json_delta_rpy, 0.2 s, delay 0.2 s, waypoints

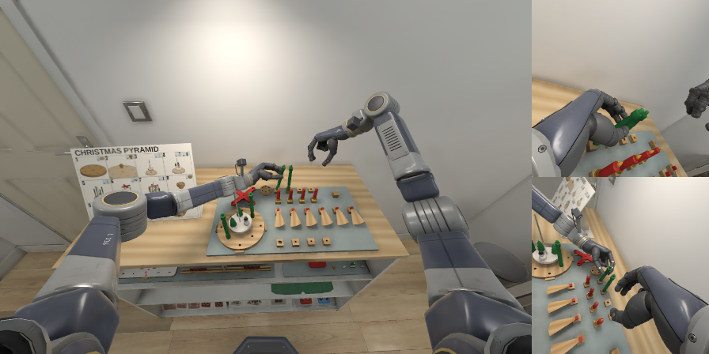R 634 -187 231, -16 14 -98, 67 74 0, 32, tips 14 24 124, 24 70 125, 7 70 125, -10 40 66, -21 39 59. L 677 -56 124, -1 -97 -26, -100 1 0, 10, tips 15 -34 124, 24 -60 125, 6 -60 125, -10 -40 59, -21 -39 54. Base. Camera 119 0 614, 74 1 -67, 1 -100 0

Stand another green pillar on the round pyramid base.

{"right": {"position": {"x": -0.2, "y": 0.5, "z": 0.2}, "rotation": {"roll": -0.3, "pitch": -0.4, "yaw": -0.8}, "thumb": {"thumb_x": 0.2, "thumb_y": 0.6, "thumb_z": 0.0}, "index": {"index_x": 0.0, "index_y": -0.5, "index_z": 0.0}, "middle": {"middle_x": 0.0, "middle_y": 0.1, "middle_z": 0.0}, "ring": {"ring_x": 0.0, "ring_y": -0.2, "ring_z": -0.6}, "little": {"little_x": 0.2, "little_y": 0.1, "little_z": -0.2}}, "left": {"position": {"x": 0.4, "y": -0.4, "z": 3.2}, "grip": 0.00, "thumb": {"thumb_x": 2.1, "thumb_y": -16.7, "thumb_z": -5.7}, "index": {"index_x": -1.7, "index_y": 7.0, "index_z": -2.0}, "middle": {"middle_x": -0.4, "middle_y": 8.4, "middle_z": -3.6}, "ring": {"ring_x": -0.1, "ring_y": -0.6, "ring_z": -1.2}, "little": {"little_x": 0.1, "little_y": -1.0, "little_z": -1.3}}, "base": {"forward": 0.3, "left": 0.5, "turn_left": 0.0}}
